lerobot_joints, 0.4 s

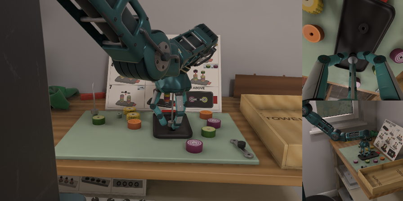R joints 32 41 59 40 -111 80, 529 -205 43, 0 1 -100, -19 -98 -1, 29, tips 0 -23 153, 20 11 153, -20 11 152. Torso joints 702. Camera -232 -166 331, 96 3 -28, 3 -100 0
{"j1.pos": 32.4, "j2.pos": 41.3, "j3.pos": 58.6, "j4.pos": 40.3, "j5.pos": -111.4, "j6.pos": 80.2, "grip.pos": 20, "thumb_x.pos": 0.0, "thumb_y.pos": -22.8, "thumb_z.pos": 152.5, "index_x.pos": 19.7, "index_y.pos": 11.4, "index_z.pos": 152.7, "middle_x.pos": -19.8, "middle_y.pos": 11.4, "middle_z.pos": 152.0, "t1.pos": 701.9}

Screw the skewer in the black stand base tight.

{"j1.pos": 32.5, "j2.pos": 41.3, "j3.pos": 58.5, "j4.pos": 40.3, "j5.pos": -111.3, "j6.pos": 80.1, "grip.pos": 13, "thumb_x.pos": 0.0, "thumb_y.pos": -17.8, "thumb_z.pos": 152.5, "index_x.pos": 14.7, "index_y.pos": 8.4, "index_z.pos": 152.7, "middle_x.pos": -16.8, "middle_y.pos": 9.4, "middle_z.pos": 153.0, "t1.pos": 701.8}
